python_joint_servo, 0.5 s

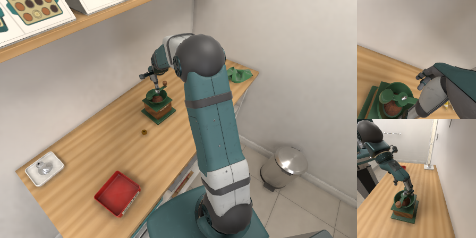R joints 1 34 93 16 0, 700 0 212, 0 0 -100, 100 -2 0, 79, tips 15 -7 124, 21 101 126, 4 73 121. Torso joints 737. Camera 10 145 803, 58 -23 -78, -37 -93 0
arm.servo_j([0.024, 0.588, 1.627, 0.276, 0.000])
arm.gripper.move(0.079)
arm.move_thumb(0.015, -0.007, 0.124)
arm.move_index(0.021, 0.101, 0.126)
arm.move_middle(0.004, 0.073, 0.121)
torso.move(0.737)

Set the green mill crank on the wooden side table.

arm.gripper.move(0.096)
arm.move_thumb(0.015, -0.012, 0.124)
arm.move_index(0.024, 0.106, 0.124)
arm.move_middle(0.007, 0.107, 0.125)
